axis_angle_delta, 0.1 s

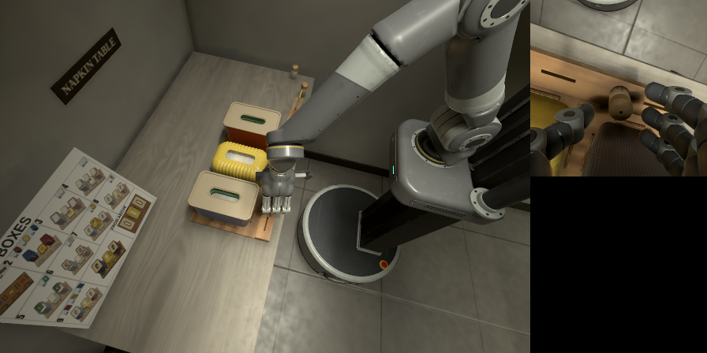R 499 223 106, -1 4 -100, -29 95 4, 52, tips 0 -39 176, 30 37 178, 0 37 178, -30 37 178. Base. Camera 490 553 836, 7 -48 -88, -96 -26 7

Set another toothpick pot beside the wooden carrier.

position: -1.1 -2.7 2.8; rotation: -0.17 -0.03 -0.98 4.1; gripper: 5.4; thumb: 0.0 -0.1 0.0; index: 0.0 0.1 0.0; middle: 0.0 0.0 0.0; ring: 0.0 0.1 0.0
base: 0.0 0.0 0.0
